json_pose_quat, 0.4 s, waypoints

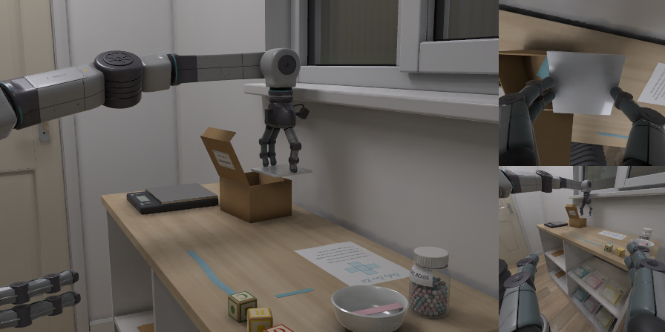R 485 -46 151, 0 100 -7, 100 0 7, 126, tips 0 -75 146, 12 74 147, -12 74 147. L 525 787 143, 0 0 -100, 79 -61 0, 83, tips 0 52 146, 12 -48 147, -12 -48 147. Camera 934 -486 388, -35 92 -19, 93 36 -1
{"right": {"position": [0.485, -0.046, 0.151], "rotation": [0.465, -0.498, -0.535, -0.500], "gripper": 0.126, "thumb": [0.000, -0.075, 0.146], "index": [0.012, 0.074, 0.147], "middle": [-0.012, 0.074, 0.147]}, "left": {"position": [0.525, 0.787, 0.143], "rotation": [0.002, 0.897, 0.442, -0.002], "gripper": 0.083, "thumb": [0.000, 0.052, 0.146], "index": [0.012, -0.048, 0.147], "middle": [-0.012, -0.048, 0.147]}}

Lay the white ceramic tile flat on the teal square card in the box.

{"left": {"position": [0.442, 0.828, 0.133], "rotation": [-0.001, 0.895, 0.447, -0.001], "gripper": 0.068, "thumb": [0.000, 0.030, 0.144], "index": [0.012, -0.032, 0.146], "middle": [-0.012, -0.032, 0.146]}}
